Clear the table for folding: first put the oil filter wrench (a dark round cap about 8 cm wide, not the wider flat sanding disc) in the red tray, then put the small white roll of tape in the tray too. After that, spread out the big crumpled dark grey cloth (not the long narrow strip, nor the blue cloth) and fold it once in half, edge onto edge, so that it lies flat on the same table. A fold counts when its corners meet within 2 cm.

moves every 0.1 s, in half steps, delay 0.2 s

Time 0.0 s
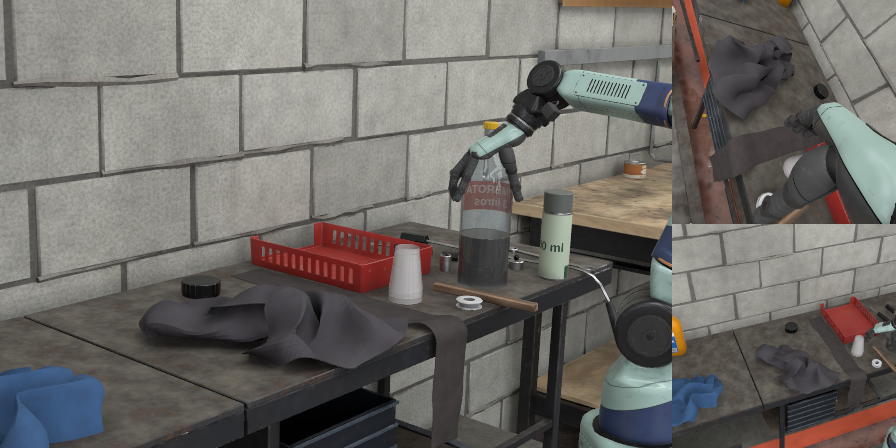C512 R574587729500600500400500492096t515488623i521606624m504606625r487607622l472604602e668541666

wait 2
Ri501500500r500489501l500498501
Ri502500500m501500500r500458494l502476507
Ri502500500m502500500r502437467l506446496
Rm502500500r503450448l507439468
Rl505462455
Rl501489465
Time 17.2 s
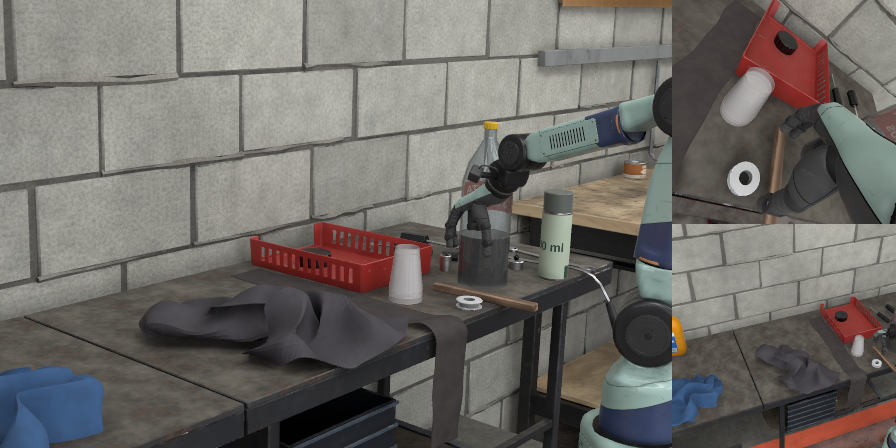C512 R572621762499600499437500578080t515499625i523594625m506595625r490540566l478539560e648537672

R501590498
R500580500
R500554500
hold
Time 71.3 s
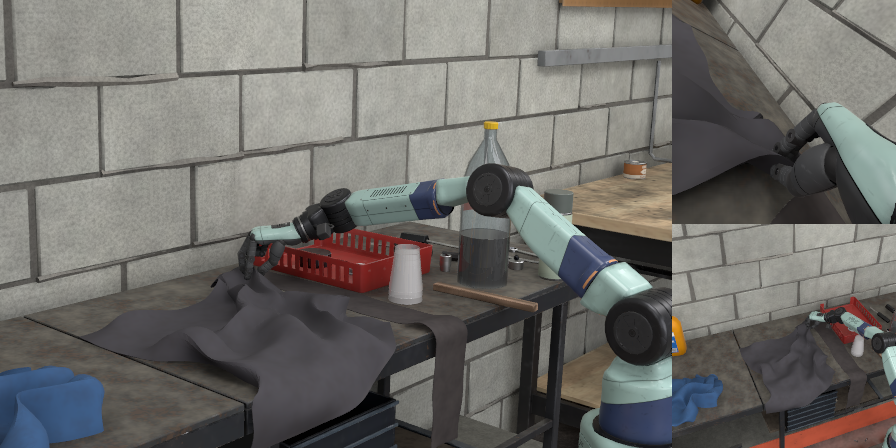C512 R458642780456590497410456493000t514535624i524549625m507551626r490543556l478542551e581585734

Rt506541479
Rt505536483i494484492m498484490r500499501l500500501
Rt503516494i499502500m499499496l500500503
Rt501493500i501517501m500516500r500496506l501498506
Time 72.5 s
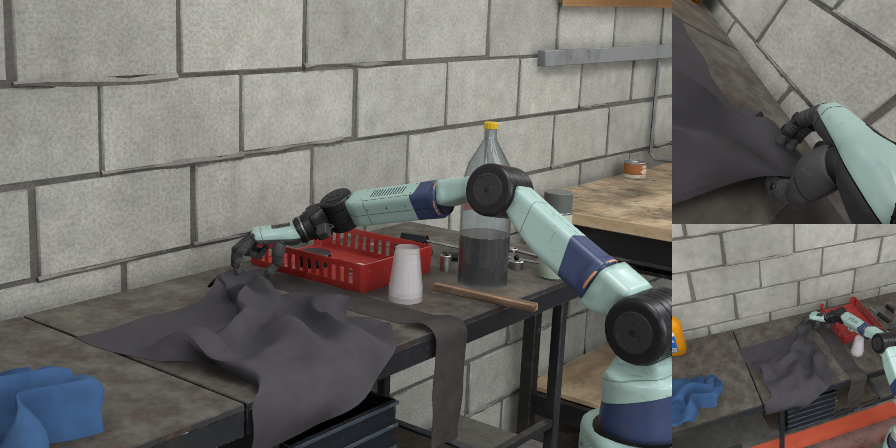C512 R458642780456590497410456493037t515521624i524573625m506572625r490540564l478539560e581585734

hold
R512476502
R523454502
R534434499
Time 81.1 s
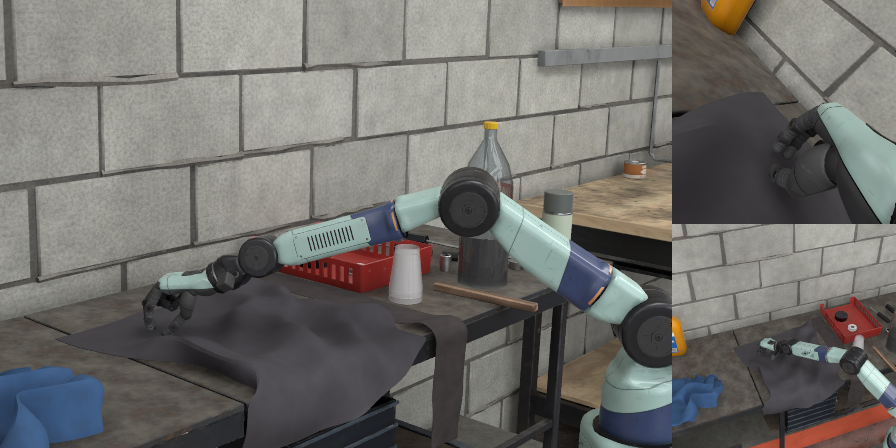C512 R423646700460592506410460514012t516534624i523562626m506561626r490540566l479539560e560580681

R435508517t499496501
R444510514
R463510508t499496501
hold
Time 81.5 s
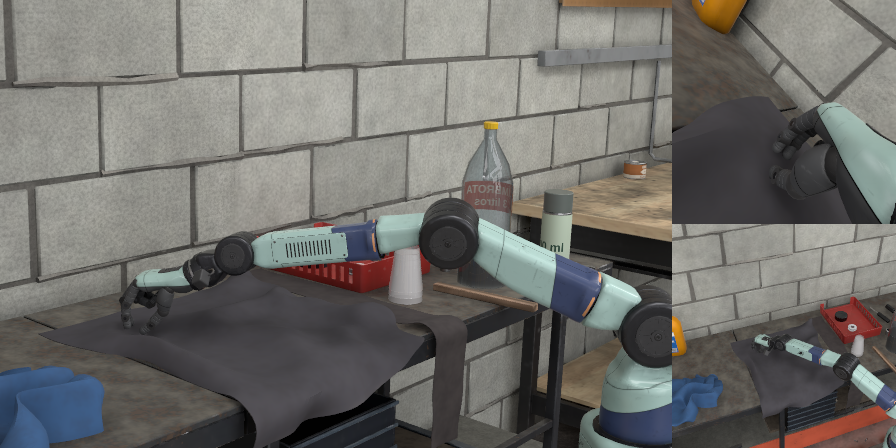C512 R412646703460592506409460514014t515533624i523562626m506561626r490540566l479539560e552595682

hold
hold
hold
hold
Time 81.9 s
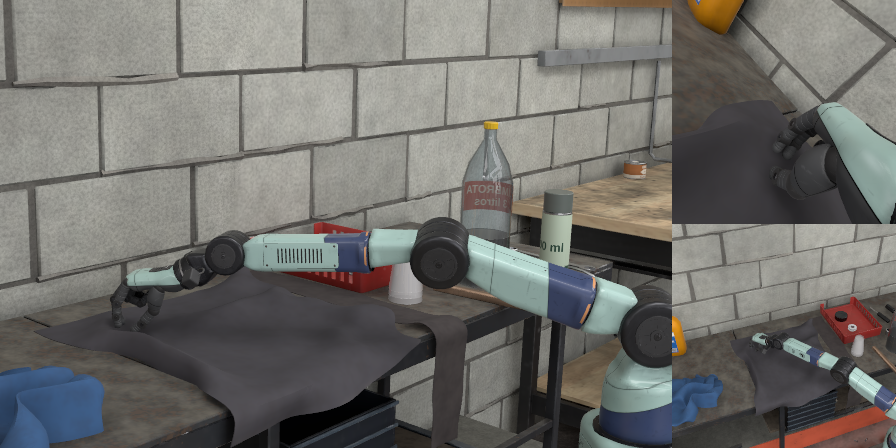C512 R409646703460591506410459514014t515532624i523562626m506561626r490540566l479539560e549604684

Rt500496501
hold
hold
hold
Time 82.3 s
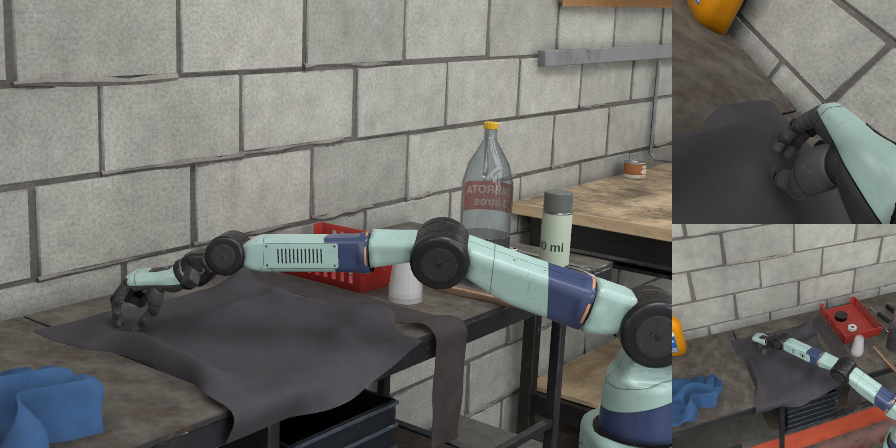C512 R409646703460591506410459514014t515532624i523562626m506561626r490540566l479539560e549604684

hold
Rt500495501
hold
hold
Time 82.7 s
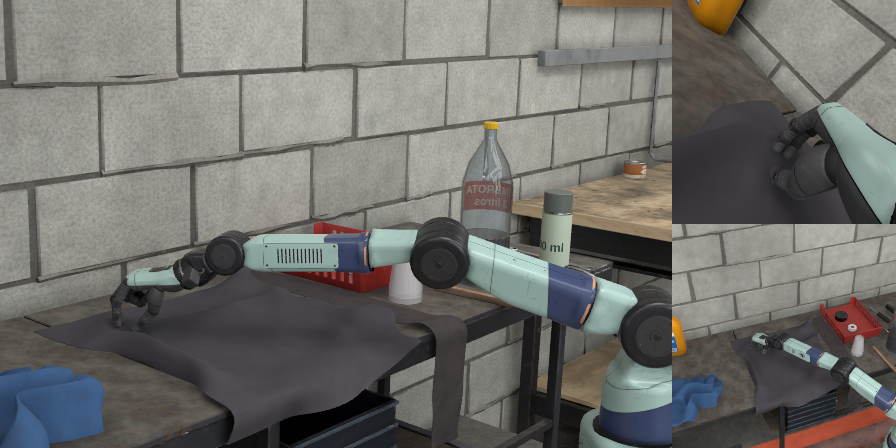C512 R409646703460591506410459514014t515532624i523562626m506561626r490540566l479539560e549604684

hold
hold
Rt501495501
hold
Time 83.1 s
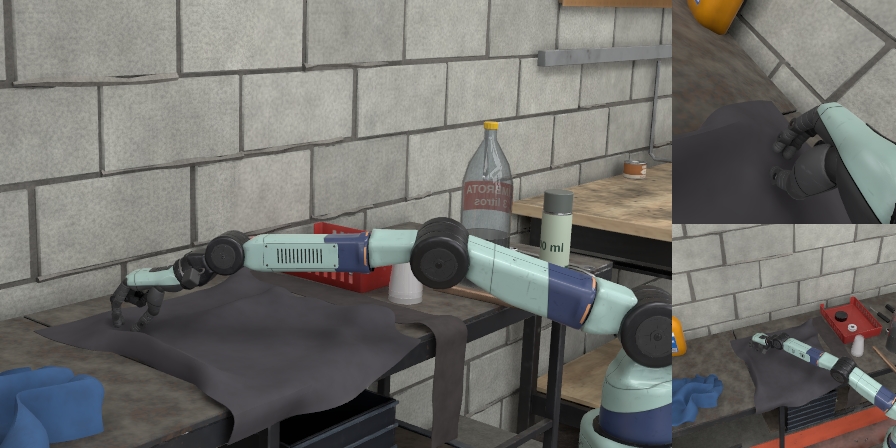C512 R409646703460591506410459514015t515532624i523562626m506561626r490540566l479539560e549604684

hold
hold
hold
hold
hold
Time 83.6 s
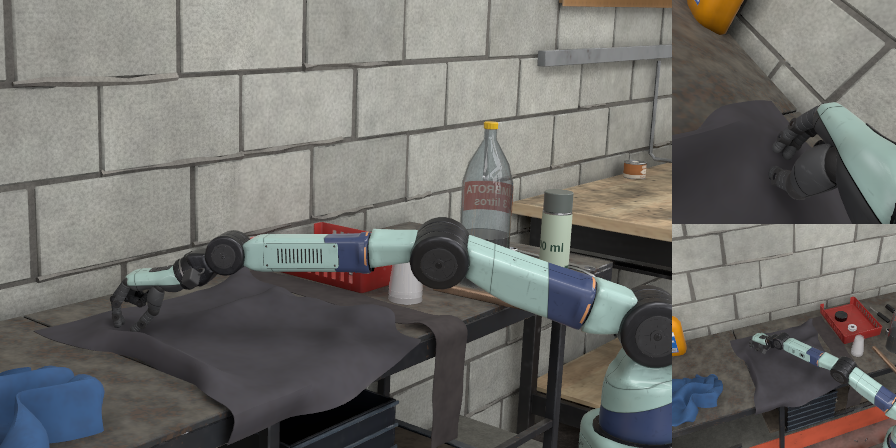C512 R409646703460591506410459514015t515532624i523562626m506561626r490540566l479539560e549604684

hold
hold
hold
hold
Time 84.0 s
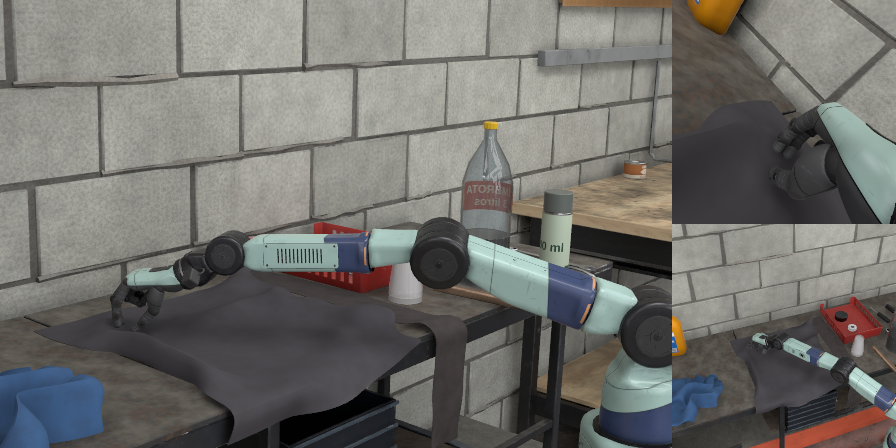C512 R409646703460591506410459514015t515532624i523562626m506561626r490540566l479539560e549604684

hold
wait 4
R497512501500500500500t500495501
R490512509501500509500
R481510519502500518500
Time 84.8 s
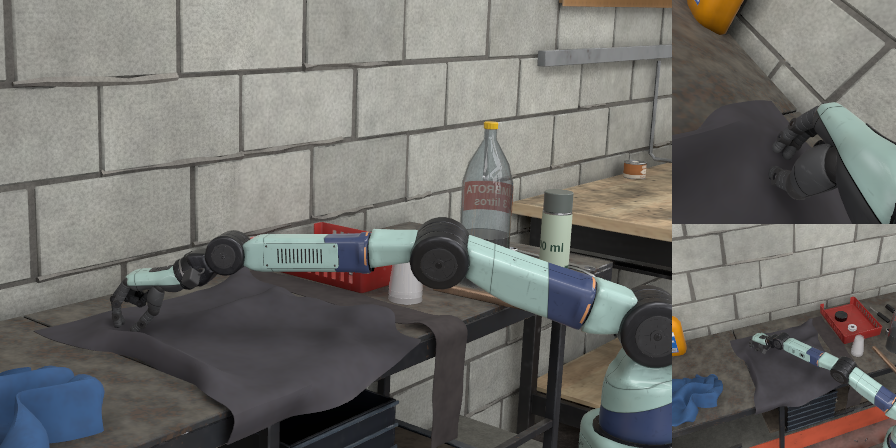C512 R409646703460591506410459513015t515532624i523562626m506561626r490540566l479539560e549604684

R474512527503500527500
R471510528505500529500
R476506526505500527500
R484494520503500520500
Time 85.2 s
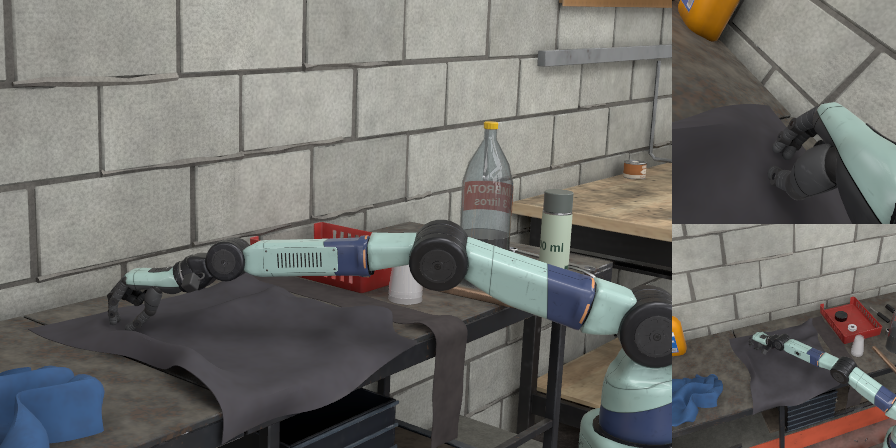C512 R406646706451587507414451513015t516532624i523562626m506561626r490540566l479539560e549605685

R501474509502498507500t498496501
R515452493499494496500
R529440478502490488500t498500501
R537444467506486483500t500503500
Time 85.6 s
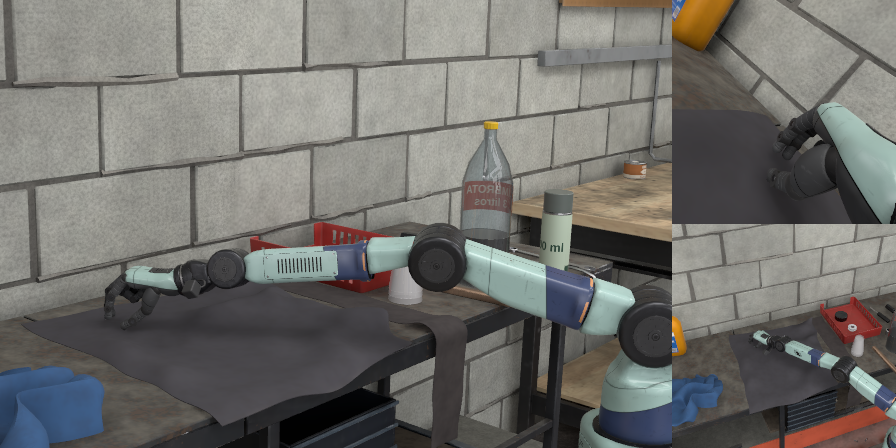C512 R404643708443582507419443511019t515528625i523562626m506561626r490540566l479539560e550605689

R545456452513480481500t500504499
R552466438519476481500t501503499
R556472426521470482500
R559476423524468481500
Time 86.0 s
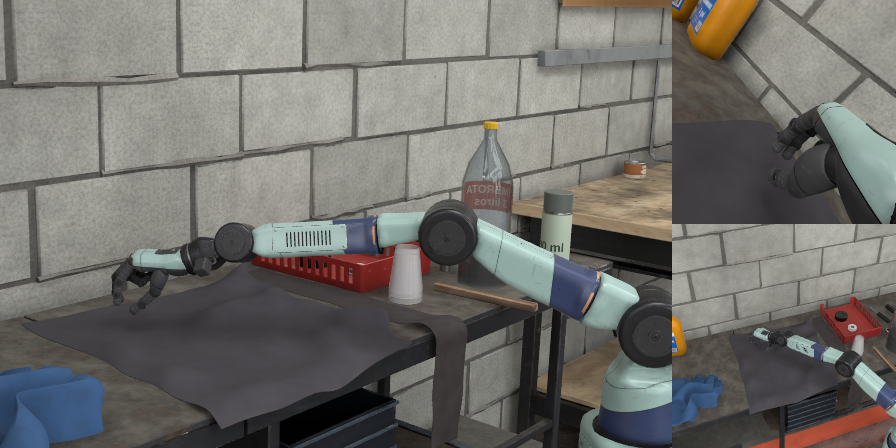C512 R410635703450586507414449503016t515531625i523562626m506561626r490540566l479539560e553595688

R559476423524468481500
R559478423524468481500
R559478423524468481500
R559478423524468481500
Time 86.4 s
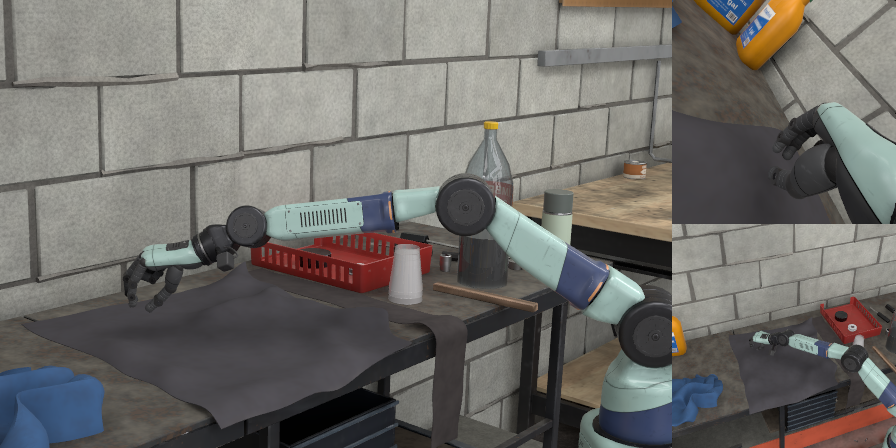C512 R419632691457590511411459482015t515532625i523562626m506561626r490540566l479539560e559583687

R559478423524468481500
R556480424524468481500
R555490428523470483500
R551504435521472482500
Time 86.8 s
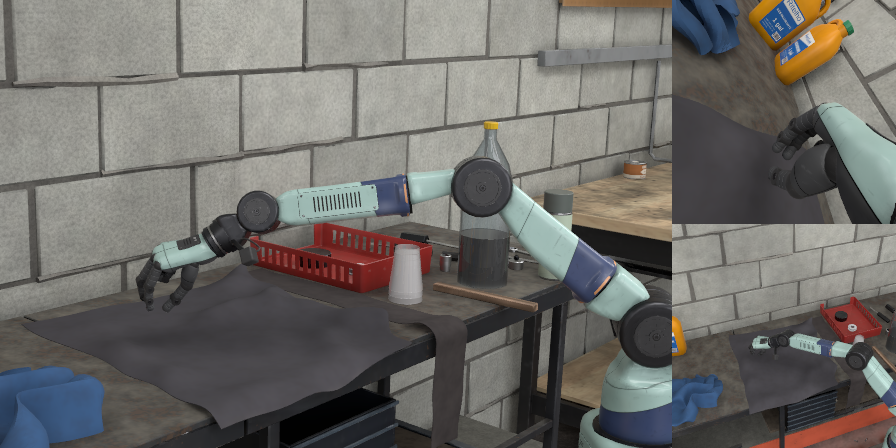C512 R430628678465592517413474459015t515532625i523562626m506561626r490540566l479539560e566572684

R547522440519476483500
R542534447519476483500
R539542450516478484500
R534540457515482486500
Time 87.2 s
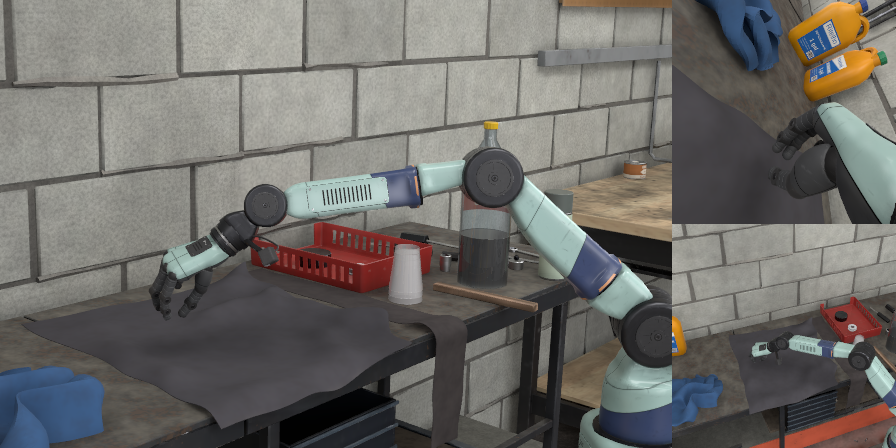C512 R437629669470593522417486446015t515532625i523562626m506561626r490540566l479539560e568569681

R523528472510488491500
R512514483
R504506495
hold
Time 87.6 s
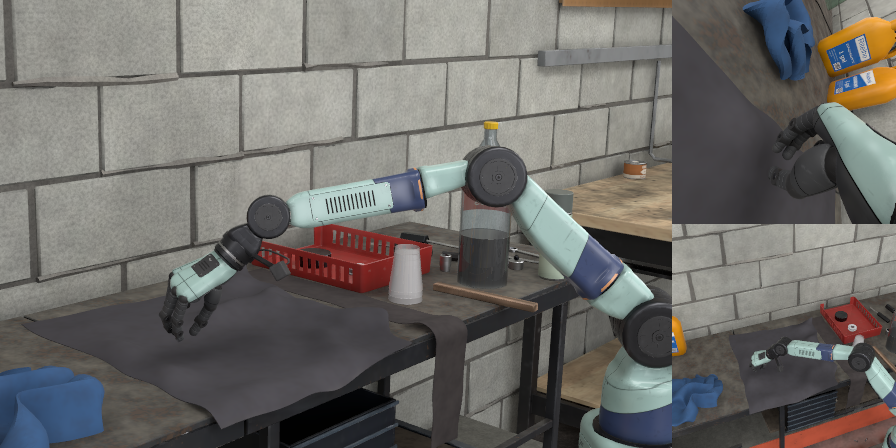C512 R442635663474593526422496437015t515532625i523562626m506561626r490540566l479539560e569568678

hold
hold
R503490529496510501500
R503482558493520502500e514484507
R503470592488532504500e521478514
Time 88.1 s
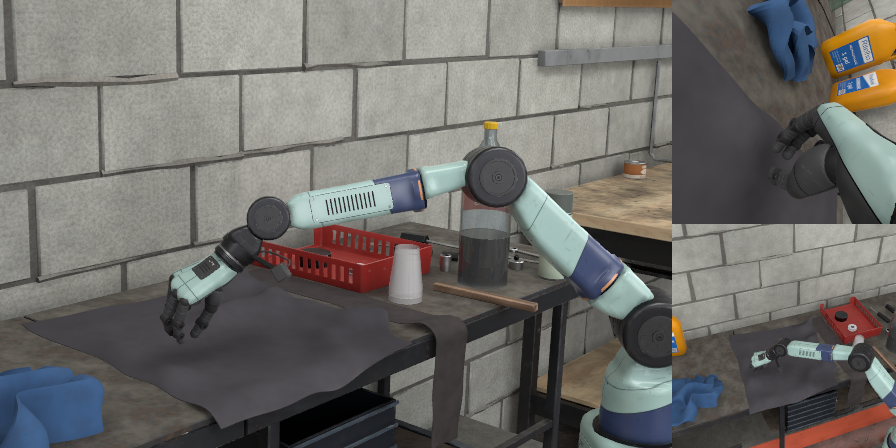C512 R443635662474593526423497437015t515532625i523562626m506561626r490540566l479539560e568569678

R504466608483538505500
R507464619482540504500
R507462623482542504500
R505464623482542502500
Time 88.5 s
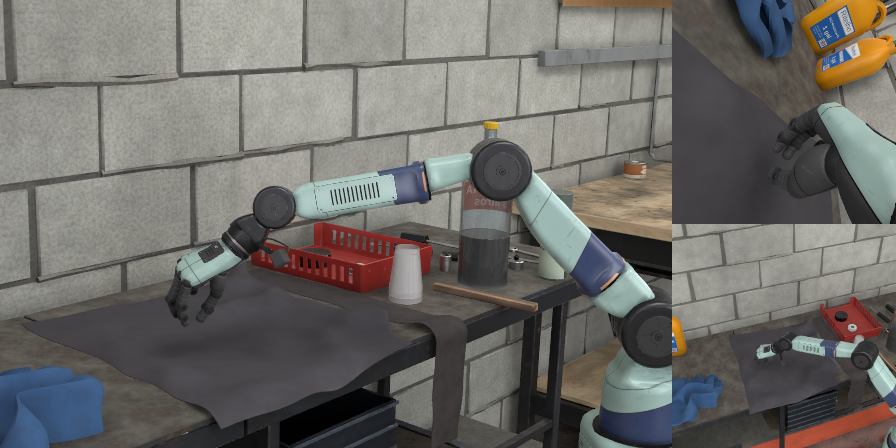C512 R443631676477594524413491451015t515532625i523562626m506561626r490540566l479539560e571566680

R505464625484544503500
R507470625483544505500
R508476628483542505500
R509488630483540505500
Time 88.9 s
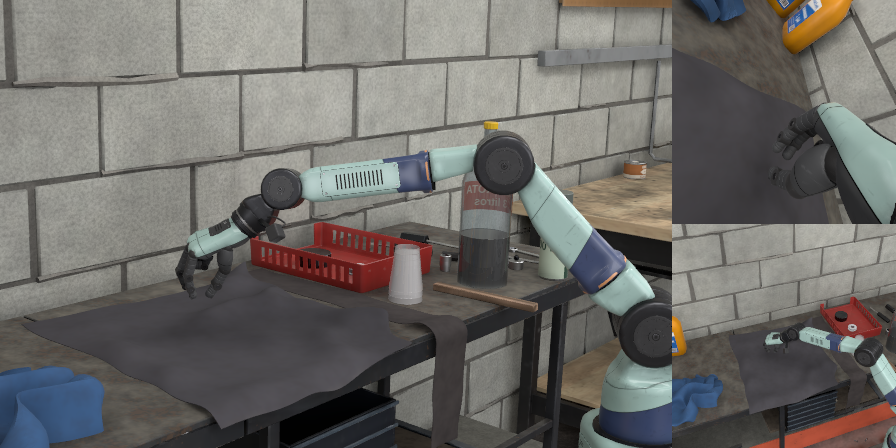C512 R444625696480596520405486474015t515532625i523562626m506561626r490540566l479539560e574564684

R509498637484538503500
R510510639486536504500
R512518646488536504500
R512524646487536506500
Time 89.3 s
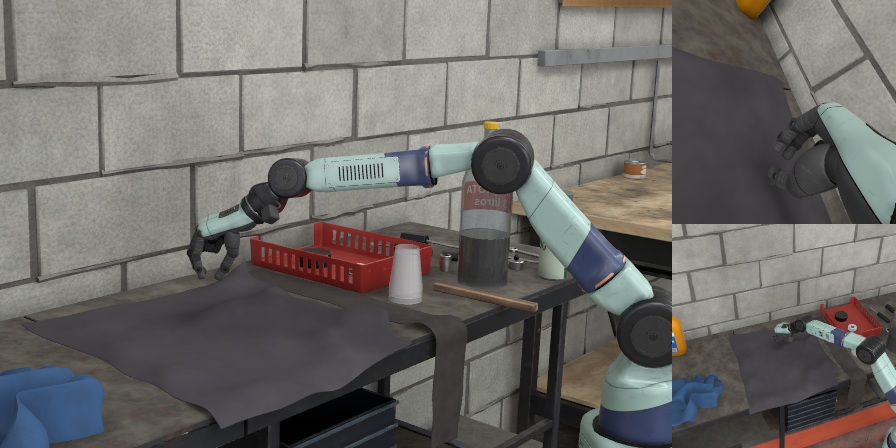C512 R446623717482597515402482497015t515532625i523562626m506561626r490540566l479539560e574564689

R513530649487536506500
R513532649487534506500
R512532646488534504500
R512538629490530505500
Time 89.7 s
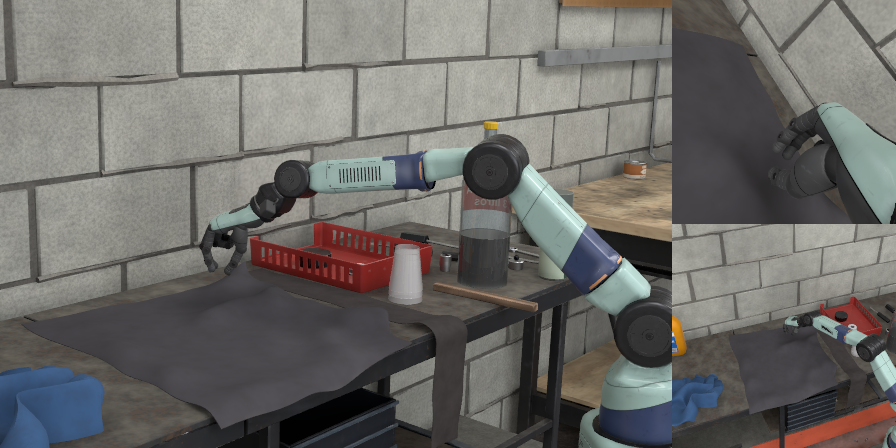C512 R448627740482598511404480518015t515532625i523562626m506561626r490540566l479539560e573567696

R509544607490526503500
R507556570
R503564539497510501500
R501568515
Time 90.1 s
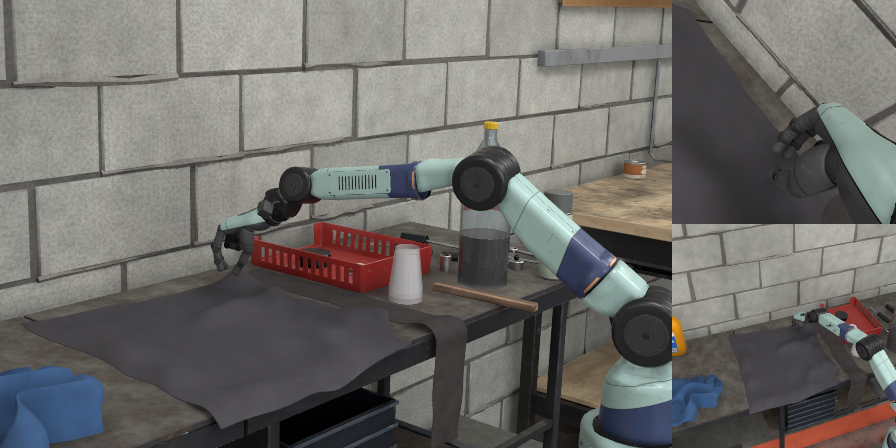C512 R450633760481598508409479535015t515532625i523562626m506561626r490540566l479539560e570574704

R499564504
R494552494
R489536483
R478520467
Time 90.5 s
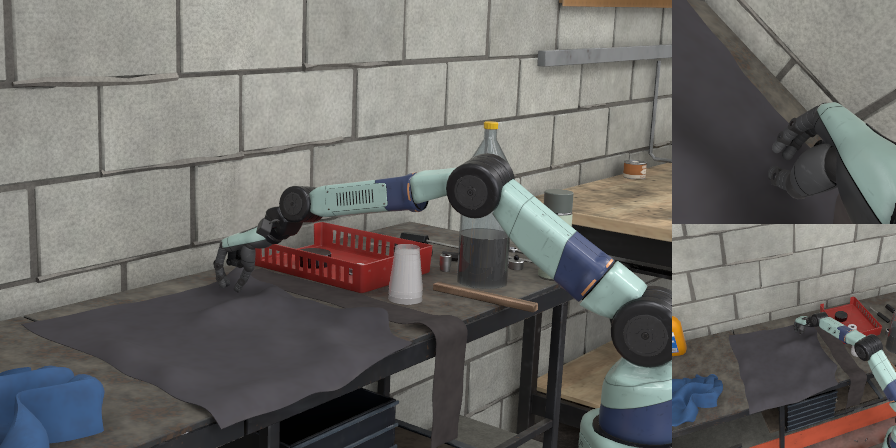C512 R450645763481598508410479538015t515532625i523562626m506561626r490540566l479539560e568579707

R470510453
R461506444
R458506439
R457506436
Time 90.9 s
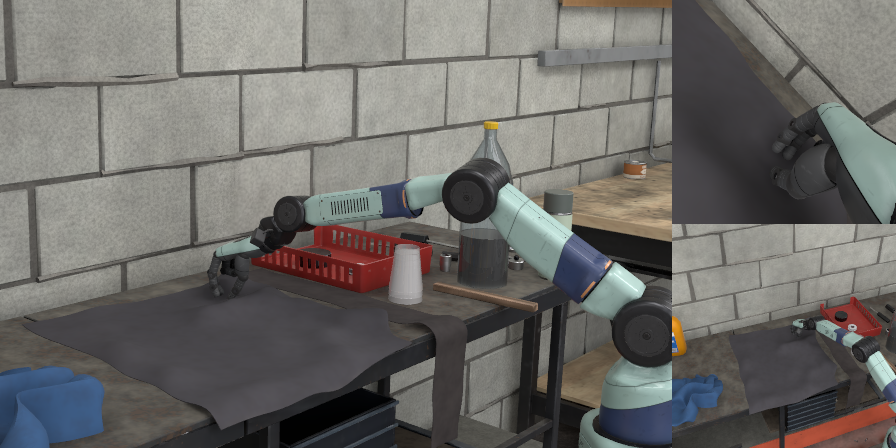C512 R446647758481598508410479538014t514533624i523562626m506561626r490540566l479539560e566580705

R459506437t502498500
R458506439
R462504444t503497501
R474504461t503497501
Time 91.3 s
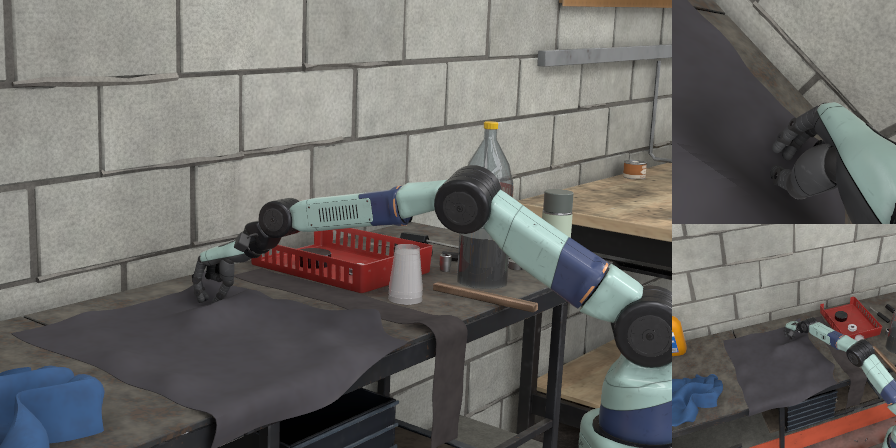C512 R440647749481598508410479538013t514534624i523562626m506561626r490540566l479539560e562583699

hold
Rt503497501
hold
Rt503496501
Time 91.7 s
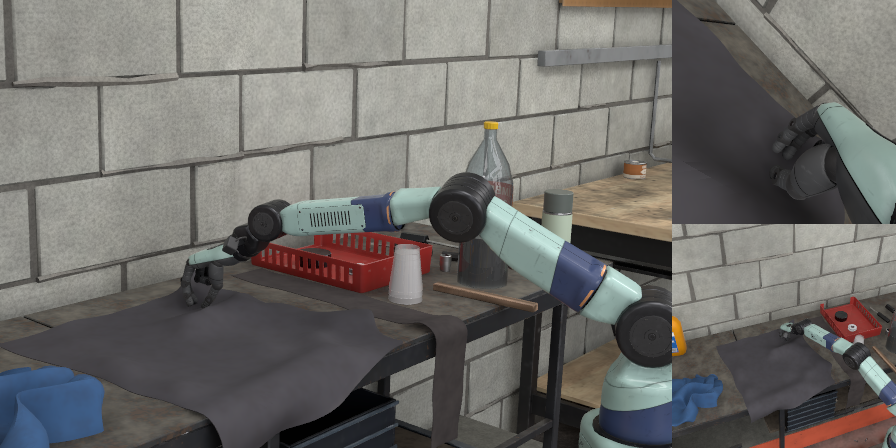C512 R436647743481598508410479538014t514533624i523562626m506561626r490540566l479539560e559586695

hold
R499506497
R500506500
R507506515
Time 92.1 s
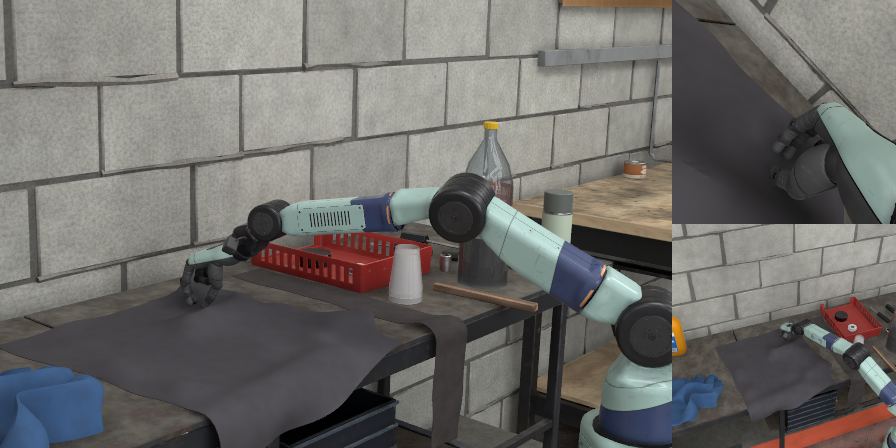C512 R436647743481598508410479538014t515533624i523562626m506561626r490540566l479539560e559586695

R516506538t502496501
R524506557
R528506569
R528506571t497496501
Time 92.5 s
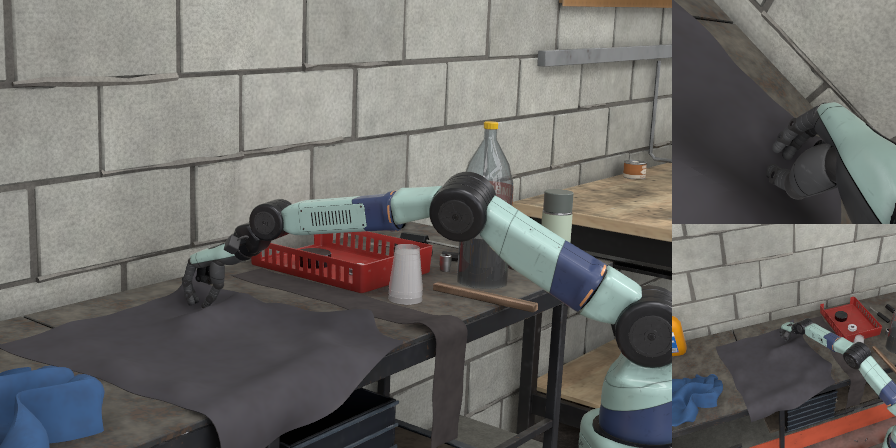C512 R437647746481598508410479538014t519532624i523562626m506561626r490540566l479539560e559586696

R528502569t496496501
R523482555t495496501
R515458535t495496501
R507434517t496498500
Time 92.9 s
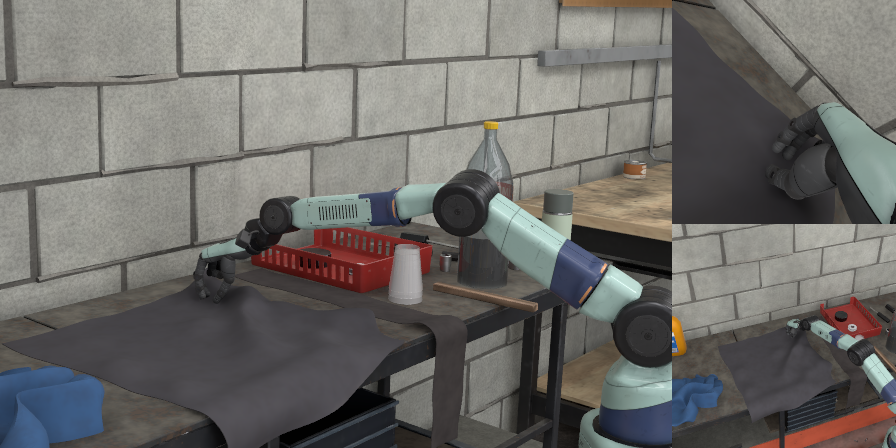C512 R442646758481598508410479538016t517530625i523562626m506561626r490540566l479539560e562585704

R502426505t499502500
R501446503t501503499
hold
hold
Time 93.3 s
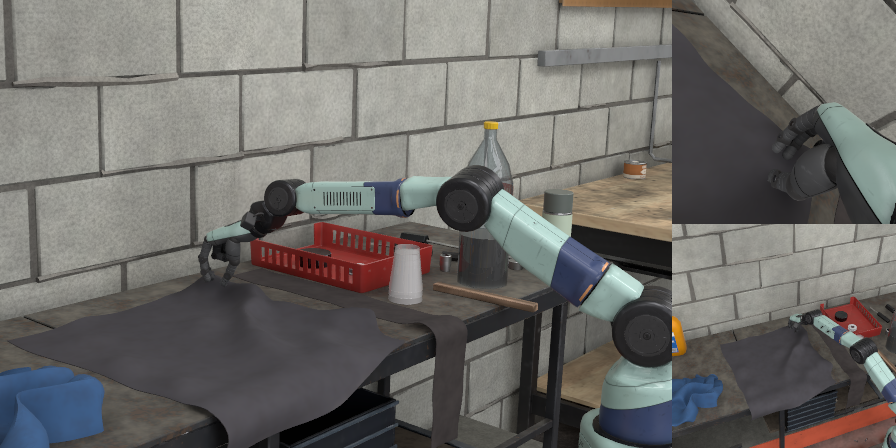C512 R443637760481598508410479538017t514529625i523562626m506561626r490540566l479539560e563583705

R500496500t500501500
hold
hold
hold
